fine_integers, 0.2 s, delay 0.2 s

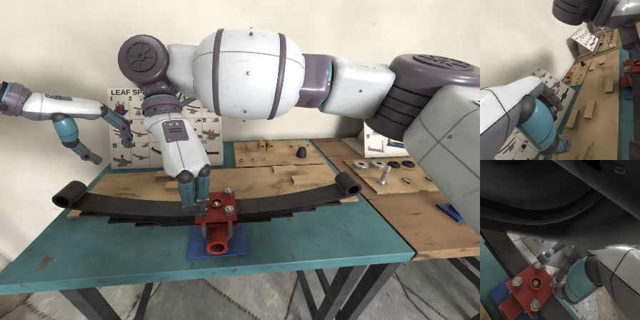R 541 60 137, 0 0 -100, -94 -35 0, 2, tips 22 43 153, 23 76 155, 9 54 85. L 719 298 169, 17 -20 -97, -63 73 -26, 57, tips 21 -19 153, 30 -97 155, 6 -96 155. Base. Head -4 31. Camera 270 -6 392, 85 -6 -52, -7 -100 0
54109,6037,13691,25818,-17889,22,221,2167,4266,15329,2350,7631,15525,897,5423,8516,71857,29799,16942,-10521,28378,-3774,5699,2132,-1902,15286,2987,-9672,15477,584,-9610,15472,0,0,0,-695,5418

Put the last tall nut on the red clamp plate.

54216,6132,13391,25823,-17898,19,0,2188,4652,15227,2448,7158,15421,894,5428,8449,71845,29801,16947,-10520,28377,-3775,5667,2129,-1928,15284,2984,-9662,15476,583,-9604,15473,-9,-11,-2,-691,5419
